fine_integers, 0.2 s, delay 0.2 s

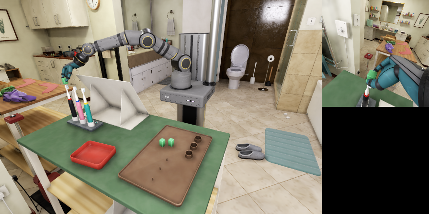R 534 -486 268, 56 -1 -83, -1 -100 0, 9, tips 13 23 104, 13 53 106, 5 38 53. Base. Camera 1044 420 507, -78 -46 -43, -49 87 -4
53413,-48640,26809,29961,-205,9208,945,1337,2303,10419,1327,5258,10562,532,3758,5253,0,0,0

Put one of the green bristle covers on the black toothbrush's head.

53482,-48521,25824,29824,191,8867,0,1458,3385,10125,1478,4157,10234,531,3761,5244,0,8,0
